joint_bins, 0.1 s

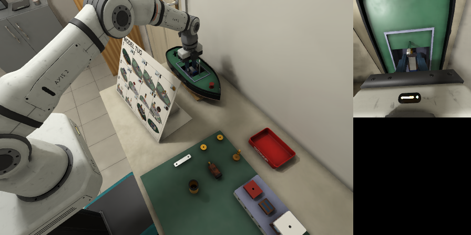R joints -14 70 56 0 55 110, 750 179 74, 0 1 -100, 99 -11 0, 26. Torso joints 604. Base. Camera 307 -386 675, 28 50 -82, 79 -60 -10

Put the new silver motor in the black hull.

128 128 128 128 128 128 87 128 128 128 128
